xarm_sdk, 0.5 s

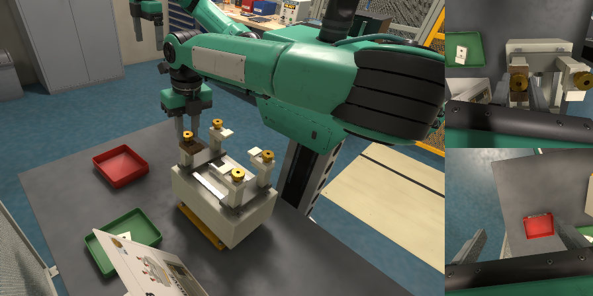R 316 -483 389, 0 0 -100, 0 100 0, 110. L 441 -135 265, 0 0 -100, -97 23 0, 29. Base. Camera 772 279 631, -59 -52 -61, -70 71 7
right.set_servo_cartesian([316.4, -483.1, 389.4, 179.9, -0.1, -180.0])
right.set_gripper_position(850)
left.set_servo_cartesian([441.1, -135.4, 265.3, 179.9, -0.3, -103.4])
left.set_gripper_position(223)
base.move(0.0, 0.0, 0.0)

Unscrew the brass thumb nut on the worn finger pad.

right.set_servo_cartesian([316.7, -483.0, 389.4, 179.9, -0.1, -180.0])
left.set_servo_cartesian([442.0, -133.4, 265.6, 179.9, 0.3, -48.2])
left.set_gripper_position(0)
base.move(0.0, -0.2, 0.0)
